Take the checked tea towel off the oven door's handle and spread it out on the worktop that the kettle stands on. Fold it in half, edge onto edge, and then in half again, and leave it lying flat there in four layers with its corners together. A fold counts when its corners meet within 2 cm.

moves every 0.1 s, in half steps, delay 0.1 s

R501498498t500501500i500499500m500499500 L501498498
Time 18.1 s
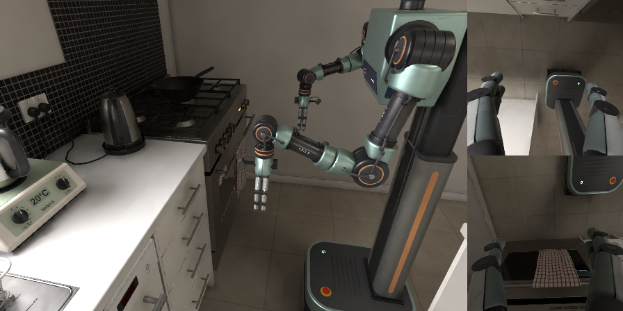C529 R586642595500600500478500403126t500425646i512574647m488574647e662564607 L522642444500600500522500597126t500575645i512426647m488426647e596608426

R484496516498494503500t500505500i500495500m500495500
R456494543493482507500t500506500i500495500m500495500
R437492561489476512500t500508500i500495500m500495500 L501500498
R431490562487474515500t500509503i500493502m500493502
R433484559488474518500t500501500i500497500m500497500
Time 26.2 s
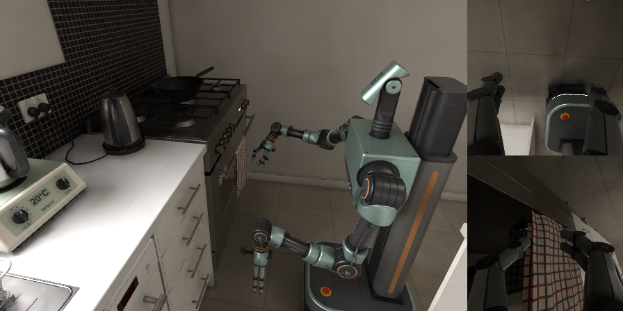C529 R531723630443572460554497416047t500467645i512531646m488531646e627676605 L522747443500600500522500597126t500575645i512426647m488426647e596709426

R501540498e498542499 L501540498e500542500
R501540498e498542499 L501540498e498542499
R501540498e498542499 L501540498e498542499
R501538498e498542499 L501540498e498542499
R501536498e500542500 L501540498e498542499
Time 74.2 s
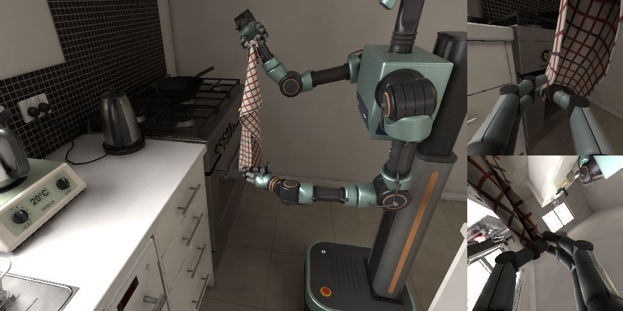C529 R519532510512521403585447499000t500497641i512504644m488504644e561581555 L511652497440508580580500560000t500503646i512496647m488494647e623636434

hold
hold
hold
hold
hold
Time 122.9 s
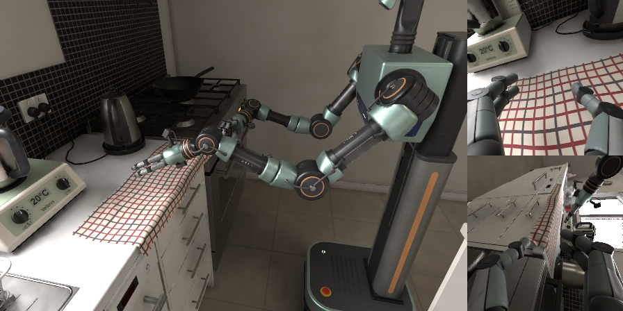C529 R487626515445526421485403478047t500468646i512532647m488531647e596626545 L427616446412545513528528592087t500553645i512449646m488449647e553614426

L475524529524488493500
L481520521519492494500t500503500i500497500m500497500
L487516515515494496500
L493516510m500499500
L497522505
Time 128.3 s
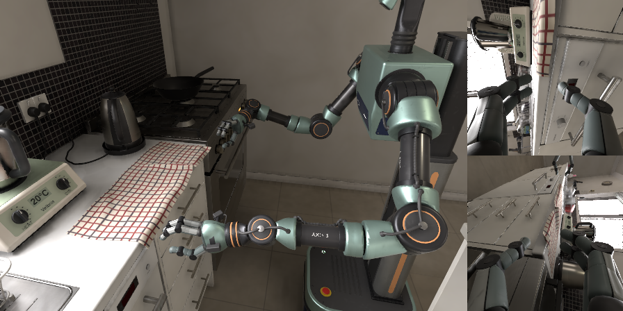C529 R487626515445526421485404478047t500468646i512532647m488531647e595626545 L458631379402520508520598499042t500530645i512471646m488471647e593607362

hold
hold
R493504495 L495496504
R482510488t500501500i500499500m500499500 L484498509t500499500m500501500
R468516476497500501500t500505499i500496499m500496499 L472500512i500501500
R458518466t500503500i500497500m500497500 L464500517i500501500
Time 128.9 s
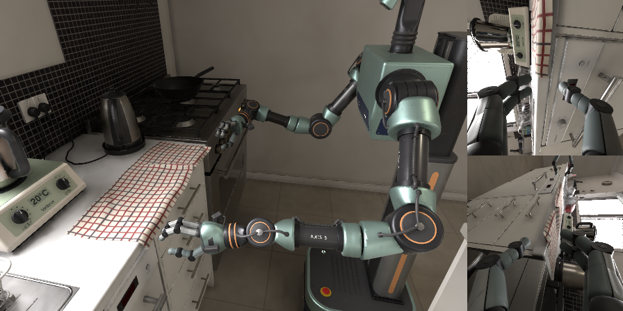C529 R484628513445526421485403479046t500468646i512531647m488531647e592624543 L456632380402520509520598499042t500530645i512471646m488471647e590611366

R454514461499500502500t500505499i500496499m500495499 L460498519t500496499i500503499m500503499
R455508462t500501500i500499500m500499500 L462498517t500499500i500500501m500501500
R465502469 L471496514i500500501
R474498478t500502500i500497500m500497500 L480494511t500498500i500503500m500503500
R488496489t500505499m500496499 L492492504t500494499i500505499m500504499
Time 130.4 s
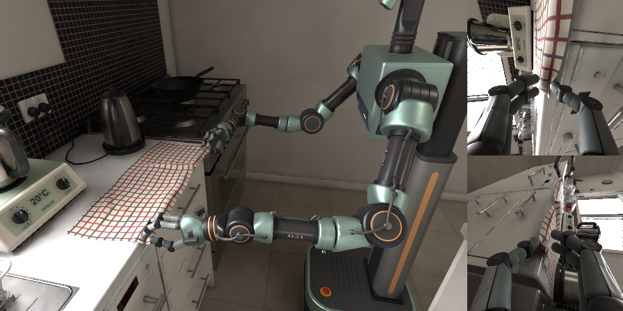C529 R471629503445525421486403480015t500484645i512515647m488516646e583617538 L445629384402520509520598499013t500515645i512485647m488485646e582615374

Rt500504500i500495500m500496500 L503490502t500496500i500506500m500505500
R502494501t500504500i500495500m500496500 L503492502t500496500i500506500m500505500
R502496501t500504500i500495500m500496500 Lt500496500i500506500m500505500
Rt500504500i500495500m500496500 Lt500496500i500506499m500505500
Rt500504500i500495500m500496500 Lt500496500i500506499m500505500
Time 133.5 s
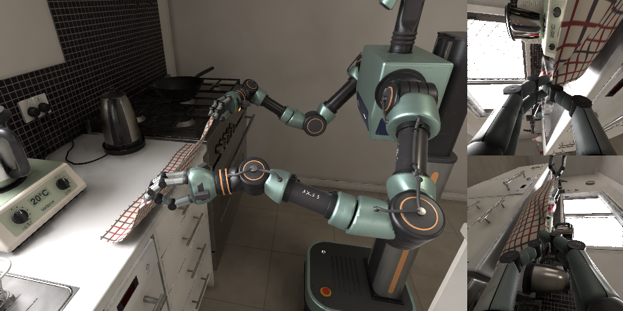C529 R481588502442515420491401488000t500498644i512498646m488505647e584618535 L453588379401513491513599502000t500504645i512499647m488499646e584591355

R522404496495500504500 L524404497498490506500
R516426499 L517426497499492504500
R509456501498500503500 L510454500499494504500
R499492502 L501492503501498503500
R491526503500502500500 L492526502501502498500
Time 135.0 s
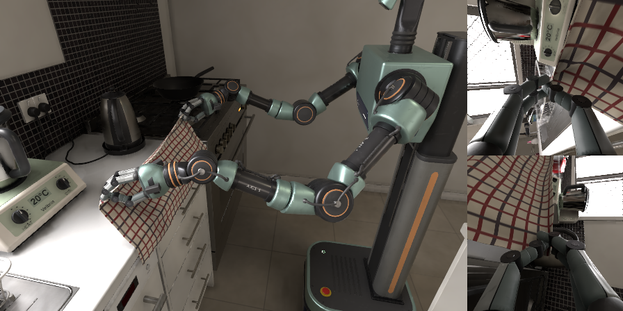C529 R446601510420527447478404485000t500500643i512495644m488505647e571603535 L419600387404524489524597503000t500503645i512499647m488499646e553607395

R458522512501516498500 L458522508
R473514508500510500500 L475512505
R489506505 L492504502
L499500502
R503496502
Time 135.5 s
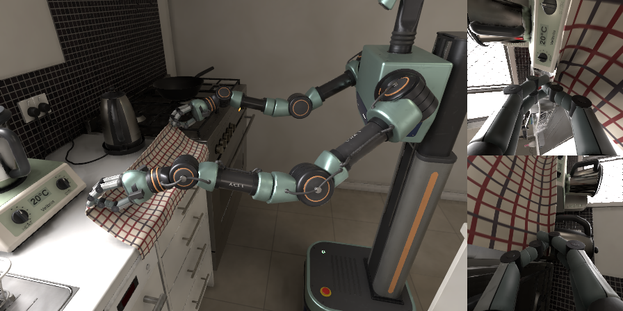C529 R439605512416528453476404487000t500500643i512495644m488505647e567598535 L412604389404525488525597504000t500503644i512499647m488499646e547603400

hold
hold
hold
hold
hold
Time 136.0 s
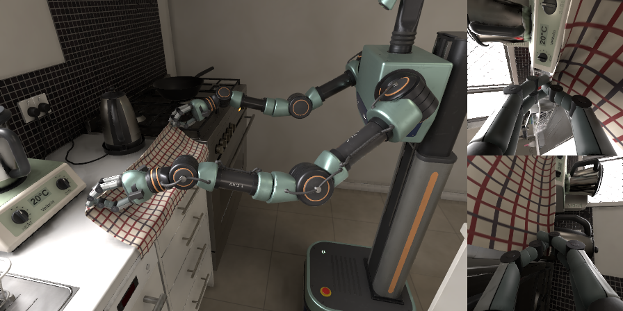C529 R439605512416528453476404487000t500500643i512495644m488505647e567598535 L412604389404525488525597504000t500503644i512498647m488500646e547603400

hold
hold
hold
hold
hold
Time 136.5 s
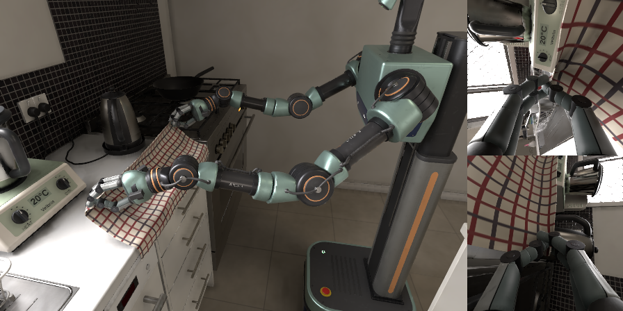C529 R439605512416528453476404487000t500500643i512495644m488505647e567598535 L412604389404525488525597504000t500503644i512498647m488500646e547603400

hold
hold
hold
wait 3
R492498504500506500500 L492498504499500497500
R478500507500512500500 L478502507501500496500
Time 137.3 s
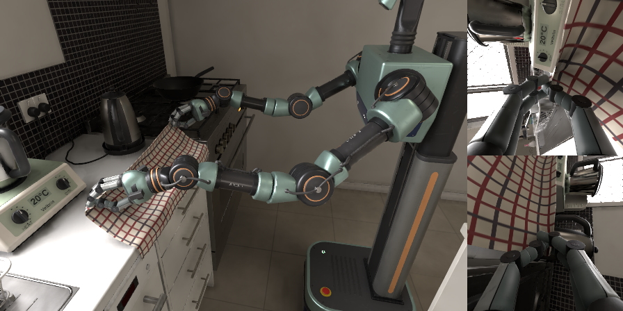C529 R438605512415528455475404487000t500500643i512495644m488505647e567597535 L412604389404526488526597504000t500503644i512498647m488500646e547602401

R468504507500514500500 L467506509501498496500
R468508507500514500500 L466508511499496497500
R474506506500514500500 L473506511
R487506505502510501500 L485504507
R499506502 L498504503
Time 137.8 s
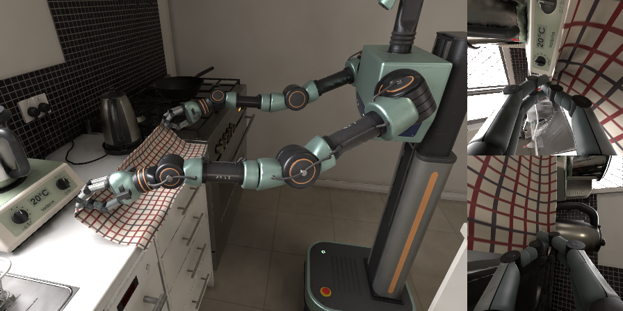C529 R429607514411528465474404490000t500500643i512495644m488505647e562587535 L403607391405528487528596504000t500503644i512498647m488500646e539591407

R512506501500498500500 L510504500
R531506497499486497500 L531506494500502500500
R549508495501476496500 L548508489499504497500
R567506490502468497500 L565508486501504496500
R579504486502464497500 L575506483501504496500
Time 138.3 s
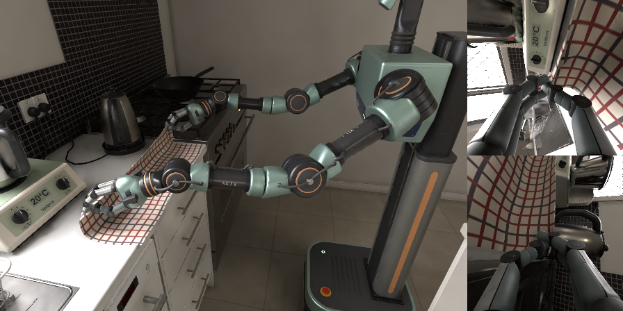C529 R438610512418530452474405485000t500500643i512495644m488505648e566596536 L412610389405530488530595504000t500503644i512498647m488500646e547602401

R582508486502464497500 L577508483501506496500
R581510485502464497500 L577510483501510496500
R572514486502468497500 L573512485501510496500
R563514490502474497500 L565514486501510496500
R550516491501478498500 L550514491499508497500
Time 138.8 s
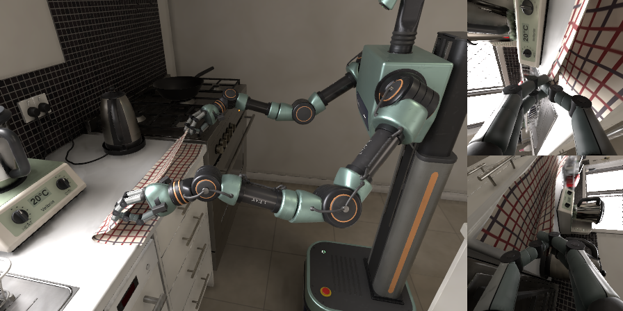C529 R457613508435534432476406475000t500500643i512495644m488506648e573607538 L431613385406534496534594502000t500503644i512498648m488500646e564611385

R536514493500482500500 L536510493500506500500
R520508499 L518504498
Rm500473484
L503496502
hold
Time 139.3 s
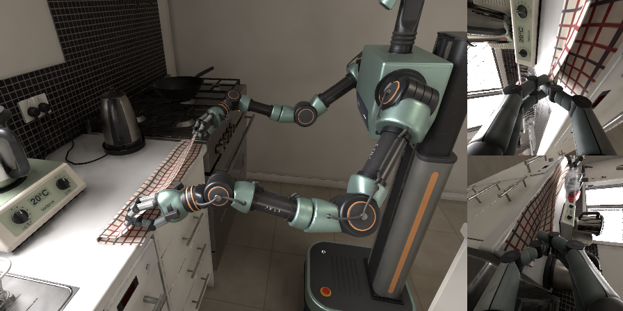C529 R462616507441534427478406474000t500501643i512495644m488506648e575609539 L435615384406534498534594501000t500503644i512498647m488500646e568611380

hold
Ri500482488
hold
hold
hold
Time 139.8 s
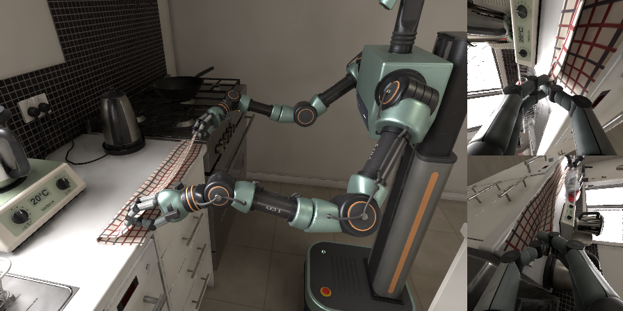C529 R462616507441534427478406474000t500501643i512495644m488506648e575609539 L435615384406534498534594501000t500503644i512498647m488500646e568611380

hold
hold
hold
hold
hold
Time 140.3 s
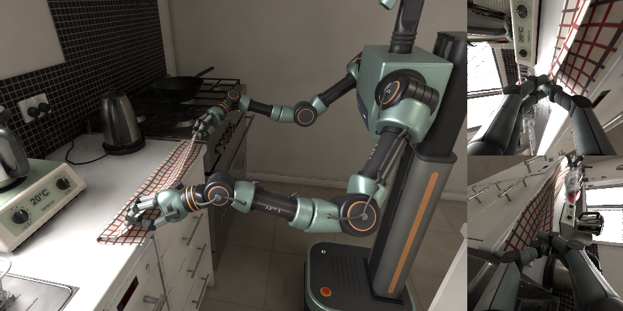C529 R462615507441534427478406474000t500501643i512495644m488506648e575609539 L435615384406534498534594501000t500503644i512497648m488500646e568611380

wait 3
R480474508501510498500 L488476504500498500500
R457450514504522498500 L471456507
R440440517504528498500 L454446510500496500500
R438452520503528495500 L448454513500494500500
R444464518503526495500 L452466513501494498500
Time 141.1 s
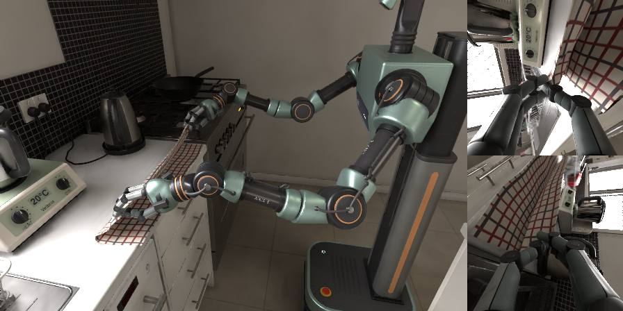C529 R450606510430538439471407476000t500500643i512495644m488506648e569601538 L426606385406534496534594502000t500503644i512497648m488500646e558607388

R459482513506520495500 L466484511501496496500
R487502505508508491500 L491502506
R513514499512498486500 L516518499499502494500
R538528494514488483500 L539532493498504492500
R550534491514480483500 L551540489501504488500
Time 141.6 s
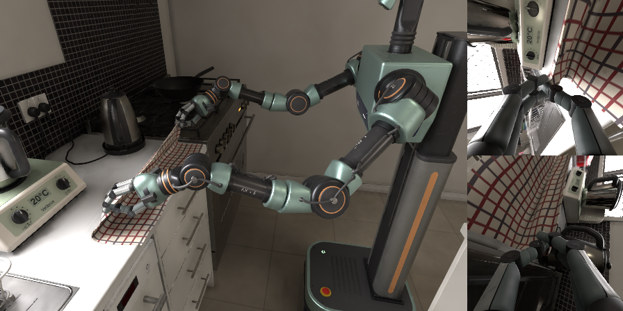C529 R447607511432550446461413469000t500501643i512495644m488506648e566595537 L425609386408539495539592502000t500503644i512497648m488500646e556607389

R552542492513478485500 L554546488501506488500
R544542496513480485500 L548548489500506490500
R534542499511484488500 L539542493501504491500
R525538502508488491500 L531532494501504491500
R518532502506494495500 L521524497500504493500
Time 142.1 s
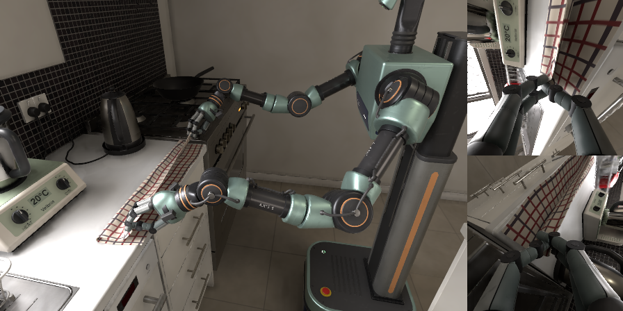C529 R458619510447563443457422454000t500501643i512495644m488506648e567597537 L436621383412547499547588501000t500503644i512497648m488500646e566610381

R512518503504498498500 L513516499499502494500
R509508501
R503500502501500498500
hold
hold
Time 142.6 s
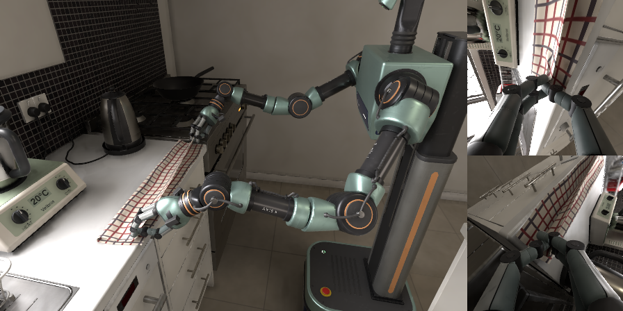C529 R459622510449565443456424452000t500501643i512495644m488506648e567598537 L437623383413550500550587500000t500503644i512497648m488500646e566610381

hold
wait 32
R511500502 L507500500
R516502501m500473484 L513500499m500522486
Rt500516489i500491493m500481489 Lt500481488i500518489m500514491
Rt500498499i500507500m500497496 Lt500499497i500501496m500498498
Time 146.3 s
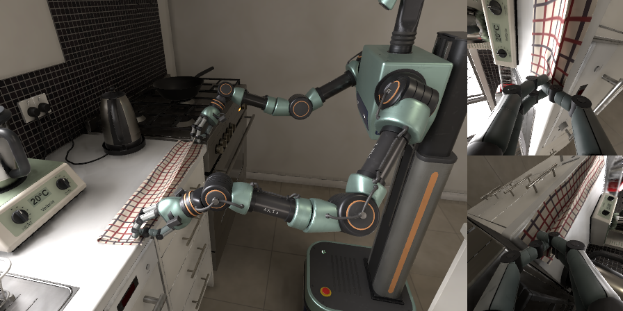C529 R460623510449565444456424452000t500501643i512495644m488506648e568600537 L438624383413550500550587500000t500503644i512497648m488500646e568610379

Rt500485502i500518502m500508498 L502498501t500512501i500489499m500487500
Rt500482503i500518503m500509499 Lt500515502i500487499m500485501
Rt500480505m500509500 Lt500516503i500488500m500484502
Rt500488503m500505500 Lt500507501i500494500m500492501
Rt500498501m500501501 Lt500502501i500499501m500498501
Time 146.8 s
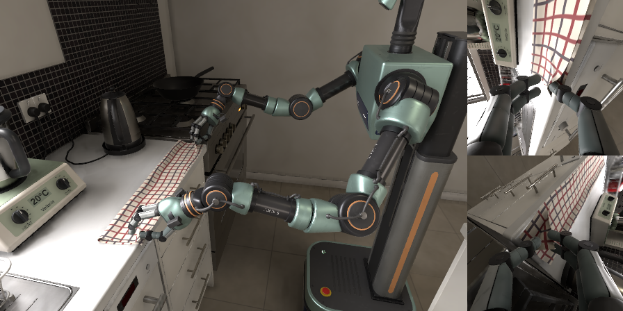C529 R460623510449565444456424452016t500482646i512514647m488516646e568600537 L438624383413549500549587500016t500517645i512484646m488483647e568610379

R504498501t500501500i500502500m500501500 L504498501t500501501m500501500
R512496501 L511498498
R524496500t500498500i500503500m500502500 L522498496t500504501i500498500m500499500
R538494502498498503500m500502500 L533498494500502500500
R550492505495496504500t500497500i500504500m500503500 L542498492500504500500t500506500i500497500m500497500
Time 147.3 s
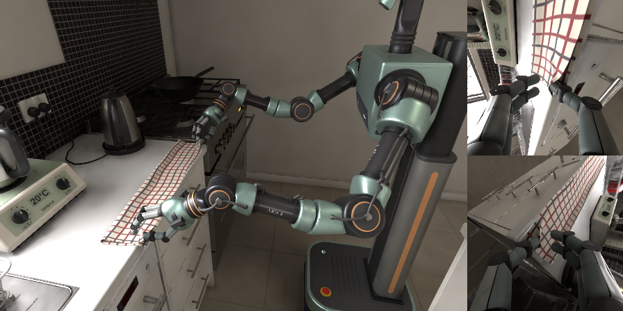C529 R464622510449564443457423452019t500481646i512517647m488518647e572605536 L442624382413550500550587500019t500519646i512483647m488483647e571610376

R561488513495496504500t500497500i500504500m500504500 L546500490500504500500i500497500m500496500
R570484519494498505500t500497500 L546504490500506500500i500497500
R580478528491504506500t500496500i500504500m500504500 L540508491500506500500t500503500i500496500m500496500
R589470536490508508500m500503500 L533512491500504500500i500496500m500496500
R590466545492512509500t500495500i500505500m500505500 L522516496500502500500t500504500i500495500m500495500
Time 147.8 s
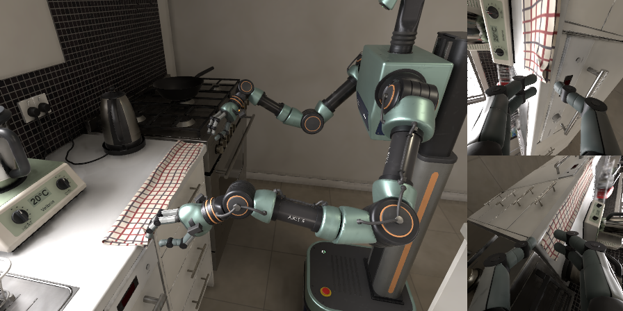C529 R483617515444558440461418458029t500476646i512523647m488523647e585619536 L452626379413550504550587498029t500524646i512478647m488478647e581605364

R593464551492516509500t500497500i500503500m500503500 L513518499
R587464557493520507500t500495500i500505500m500505500 L506512502t500505500i500495500m500495500
R586466561494522505500 L504508501t500503500m500497500
R579470561495522504500t500495500i500506500m500506500 Lt500504500i500496500m500496500
R572474561497522501500i500503500m500503500 L502498501t500502500
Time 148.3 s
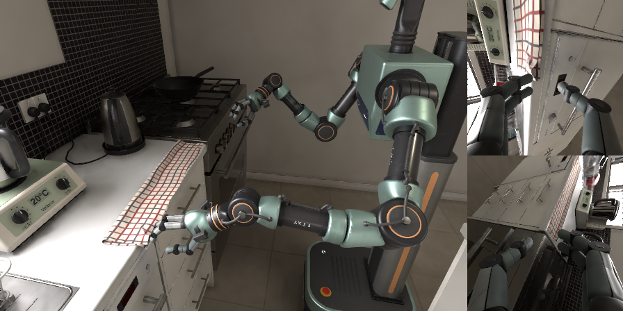C529 R505608530431551449459414470042t500470646i512529647m488529647e605631547 L454630379413550504550587498041t500530646i512472647m488472647e583605364

R558480554499520502500t500495500i500505500m500505500
R544486542500516500500i500504500m500504500
R525492524
R509496508
hold
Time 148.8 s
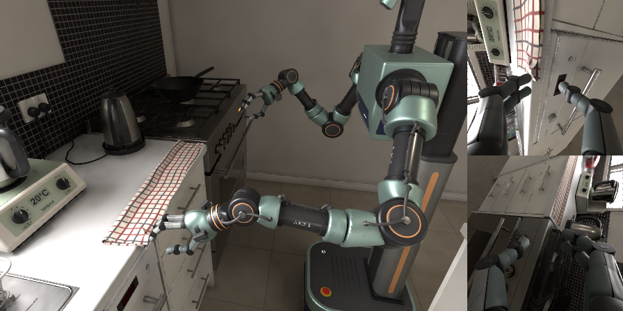C529 R515605539425551457456414475051t500465646i512534647m488534647e614632560 L454630379413550504550587498043t500531646i512470647m488470647e583605364

hold
hold
hold
L490496508501492503500i500501500m500501500
L475496515499482504500t500499500
L465496520499476504500
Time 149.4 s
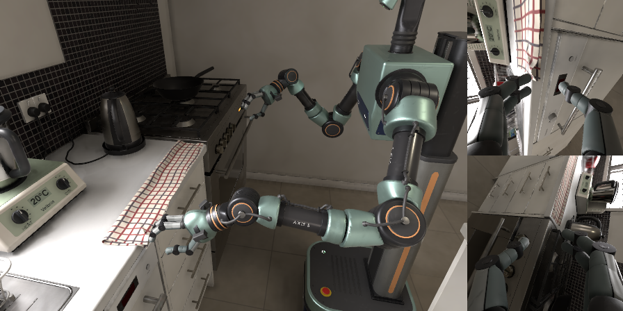C529 R515605539425551457456414475052t500465646i512534647m488534647e614632560 L452630379413549501549587500043t500531646i512471647m488470647e581609369

L461496522499476504500t500498499i500502499m500502499
L465496522501480503500t500499500i500501500m500501500
L473496518499486502500m500501500
L482496512
L491498506t500497500i500503500m500503500
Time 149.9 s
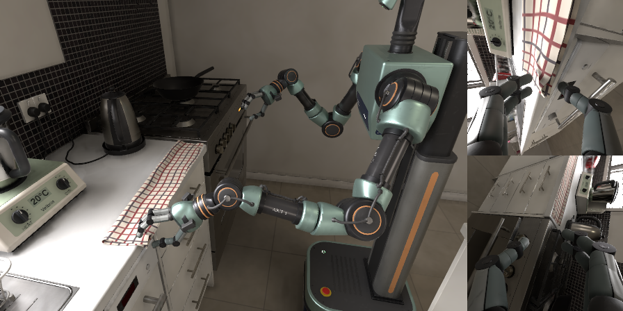C529 R514605539425551457456414475052t500465646i512534647m488534647e614632560 L443630384413547486546588507040t500529646i512472647m488472647e571616384

Lt500494499i500505499m500504499
L502502501t500497500i500504500m500503500
L504502501t500495499i500504499m500504499
L504502501t500487496i500510497m500510497
L504500501t500496500i500505500m500504500
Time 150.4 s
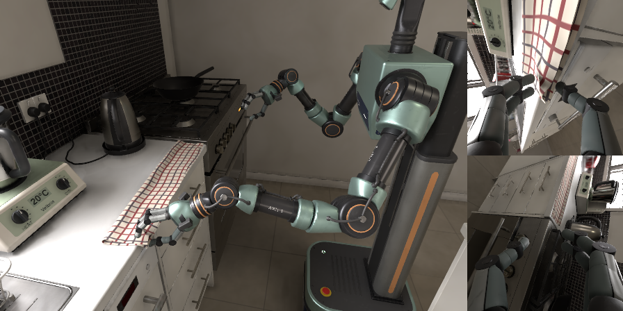C529 R514605539425551457456414475052t500465646i512534647m488534647e614632560 L442630384413547486546588507029t500523645i512477646m488477646e571616384

L506500502t500498501i500503501m500502501
L507496500t500500502i500502502m500501502
L506492499t500497501i500504501m500503501
L504490498t500496500i500505500m500504500
L506490499t500496500i500506500m500505500
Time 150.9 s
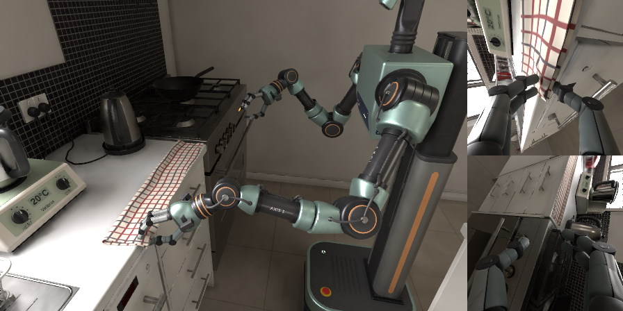C529 R514605539425551457456414475052t500465646i512534647m488534647e614632560 L443630384413547486546588507017t500517645i512484647m488482647e572616384

L504490501t500495500i500505500m500505500
L504490501i500506500m500505500
L504490501t500496500i500506499m500505500
L504492501t500496500i500506499m500505500
Lt500496500i500506500m500505500
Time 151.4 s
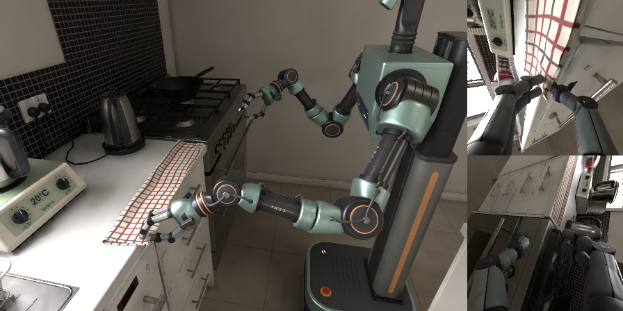C529 R514605539425551457456414475052t500465646i512534647m488534647e614632560 L443628384413547486546588507003t500510645i512492647m488489647e572616383

L503496499t500496500m500505500
Lt500495500i500505500m500505500
Lt500494500i500506499m500506500
Lt500496499m500506499
Lt500488494i500511495m500509496
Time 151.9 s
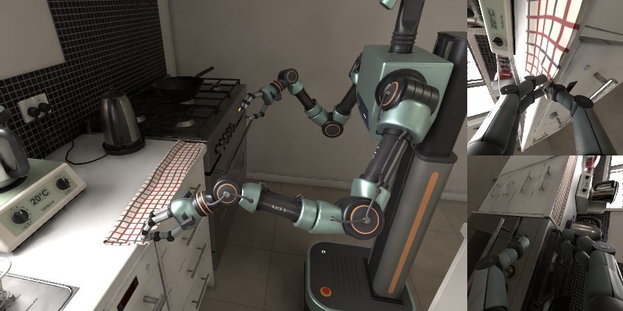C529 R514605539425551457456414475052t500465646i512534647m488534647e614632560 L443628384413547486546588507000t500507646i512495648m488495647e572616382

Lt500476486i500521489m500519490
Lt500466477i500529483m500527484
Lt500466477i500529483m500527484
hold
hold
hold
hold
L500500500
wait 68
L502490501495502504500
L503478502488506507500
L505464506479512510500
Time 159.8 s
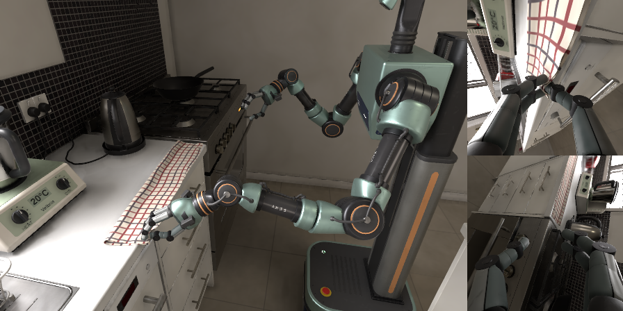C529 R514606539425551457456414475052t500465646i512534647m488534647e614632560 L443627384411544486544590503000t500507646i512496648m488495647e573616382

L508452510470516511500
L508446513467518514500
L507446515467518514500
L508450517465516512500
L507450522465516512500
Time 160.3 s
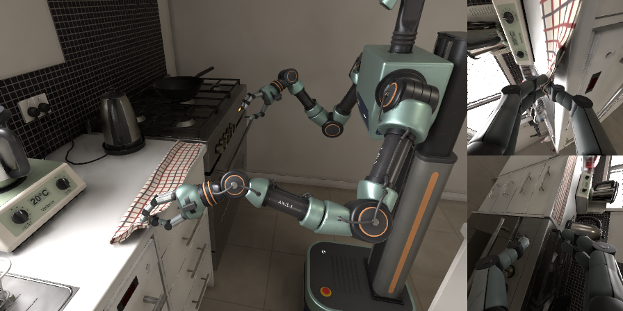C529 R514605539425551457456414475052t500465646i512534647m488534647e614632560 L445614387405531489533590471000t500507646i512496648m488495647e576615378

L507452524465516512500
L508454527466514511500
L509456530466514511500
L509456533465516512500
L510458536465516512500
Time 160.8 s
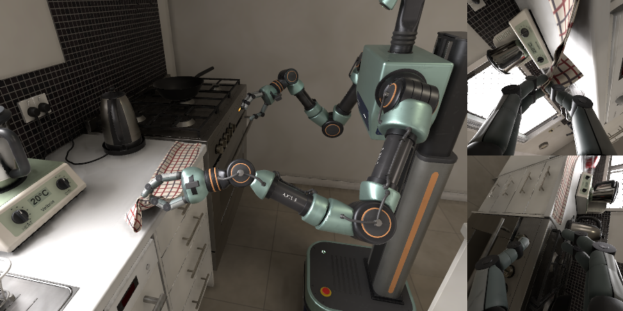C529 R514605539425551457456414475052t500465646i512534647m488534647e614632560 L446602395402518495518578440000t500507646i512496648m488495647e577615377

L510460538466514511500
L511460544463514511500
L512462547463516511500
L511466548466516511500
L511466551466514511500
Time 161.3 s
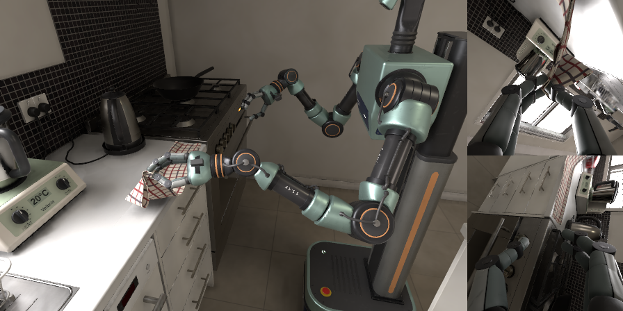C529 R514605539425551457456414475052t500465646i512534647m488534647e614632560 L448592406400508504501555417000t500507646i512496648m488495647e577616380

L512468557464514510500
L511472558464514510500
L512476561463516511500
L512478564465516512500
L514482568463514511500
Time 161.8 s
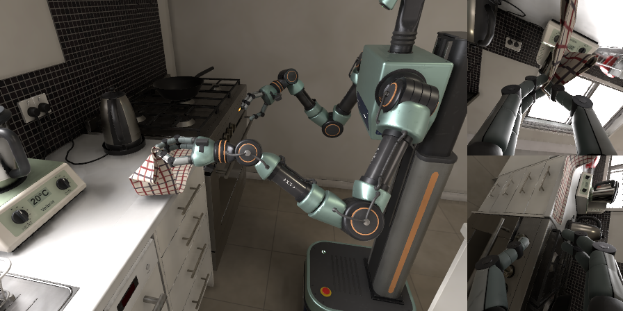C529 R514605539425551457456414475052t500465646i512534647m488534647e614632560 L451586422401502515485525404000t500507646i512496648m488495647e575621388

L514486572464514510500
L513490574464516510500
L513494574464516510500
L515500578467520506500
L514504579467524502500
